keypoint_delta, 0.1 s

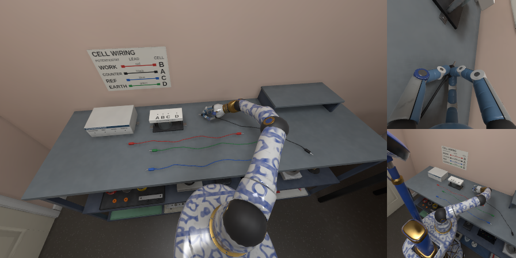R 76 689 707, -80 55 25, 0 -43 90, 4, tips 0 -11 146, 3 2 142, -11 9 146. Base. Camera 726, 0 77 64, 100 0 0

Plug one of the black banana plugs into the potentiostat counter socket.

R483465458501499506501503498t500509495i496498498m511487492 B500500500
